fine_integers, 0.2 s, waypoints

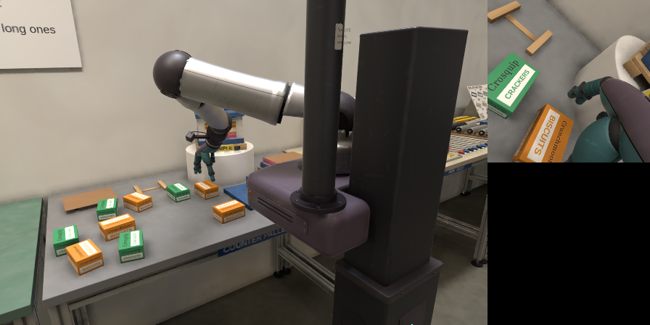R 618 64 903, -1 0 -100, 100 7 -1, 96, tips 15 -13 123, 24 106 124, 7 106 125, -10 40 66, -21 39 60. Base. Camera -392 490 1275, 82 -49 -29, -52 -86 -3
61795,6361,90296,-21395,-22891,101,9600,1489,-1252,12269,2382,10591,12416,663,10588,12546,-985,4041,6576,-2086,3942,5968,0,0,0

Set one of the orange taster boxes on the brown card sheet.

61826,6310,90014,-21399,-22916,83,9600,1494,-1261,12266,2376,10587,12418,658,10607,12544,-987,4033,6495,-2067,3943,5982,3,-25,0
